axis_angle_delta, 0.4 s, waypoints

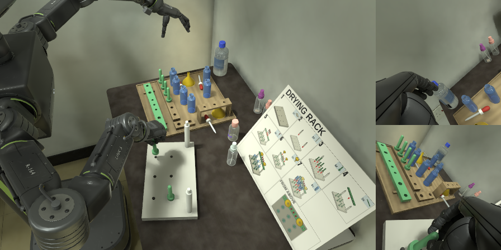R 415 -154 128, 3 6 -100, 83 56 6, 3, tips 12 29 104, 21 47 106, 5 42 104, -8 36 47, -18 35 43. L 580 243 264, 10 -9 -99, -99 1 -10, 81, tips 13 10 103, 18 -89 104, 3 -90 105, -11 -90 102, -24 -88 86. Base. Camera 383 -762 875, 15 65 -75, 97 -24 -1

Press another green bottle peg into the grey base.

right position: -2.2 -8.8 -0.6; rotation: 0.44 0.00 0.90 1.0; gripper: 0.0; thumb: 0.3 1.0 -0.3; index: -0.3 -1.1 -0.4; middle: 0.0 0.0 -0.1; ring: 0.0 -0.1 0.0; little: 0.1 -0.1 0.0
left position: 0.0 0.0 0.0; rotation: 0.78 -0.48 0.41 0.1
base: 0.0 0.0 0.0
